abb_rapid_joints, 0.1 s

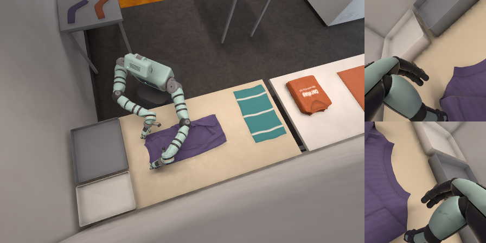R joints 120 3 -78 67 101 -115 139, 529 185 84, 0 0 -100, 98 -22 0, 51, tips 13 8 105, 18 71 105, 4 72 105. L joints 81 62 -37 55 117 -86 -8, 704 363 84, 0 -1 -100, -79 62 0, 56, tips 13 -5 105, 18 -73 105, 3 -74 105. Torso joints 122. Base. Camera 766 565 1430, -32 -12 -94, -42 91 3
T_ROB_R: MoveAbsJ [120.2,3.4,-78.1,66.8,101.1,-114.6,138.6], vmax, fine, tool0;
T_ROB_R: g_MoveTo 50.9;
T_ROB_R: Set_thumb [12.6,8.0,104.5];
T_ROB_R: Set_index [18.0,70.7,104.9];
T_ROB_R: Set_middle [3.5,72.3,105.3];
T_ROB_L: MoveAbsJ [80.7,62.4,-37.5,54.7,117.0,-85.6,-8.3], vmax, fine, tool0;
T_ROB_L: g_MoveTo 56.4;
T_ROB_L: Set_thumb [12.7,-4.6,104.8];
T_ROB_L: Set_index [17.9,-73.0,105.2];
T_ROB_L: Set_middle [3.3,-74.3,105.2];
Set_torso [121.6];
Set_base [0.0,0.0,0.0];

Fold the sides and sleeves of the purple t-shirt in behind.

T_ROB_R: MoveAbsJ [118.2,2.8,-78.4,66.0,100.6,-116.5,142.1], vmax, fine, tool0;
T_ROB_R: g_MoveTo 40.2;
T_ROB_R: Set_thumb [13.1,19.0,103.5];
T_ROB_R: Set_index [17.5,63.0,104.4];
T_ROB_R: Set_middle [3.5,67.8,104.8];
T_ROB_L: MoveAbsJ [80.7,60.1,-37.8,52.6,115.2,-83.8,-9.9], vmax, fine, tool0;
T_ROB_L: g_MoveTo 48.8;
T_ROB_L: Set_thumb [12.7,-9.9,104.8];
T_ROB_L: Set_index [17.5,-68.3,105.1];
T_ROB_L: Set_middle [3.3,-71.2,104.8];
Set_base [0.0,0.1,0.0];
